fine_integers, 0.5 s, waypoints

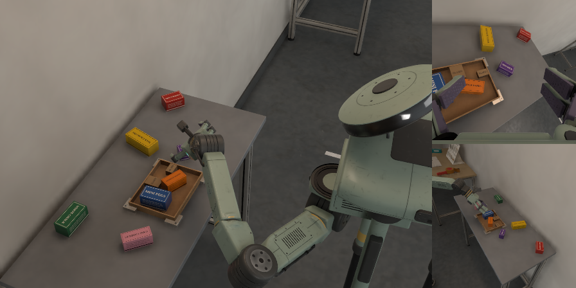R 691 -117 202, 50 -62 -61, -51 -78 38, 120. Camera 203 1093 1404, 23 -70 -68, -95 -31 0
69064,-11665,20155,23537,-4771,9090,11993

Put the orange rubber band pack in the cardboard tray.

73268,-7901,18843,25613,-7270,11681,11993
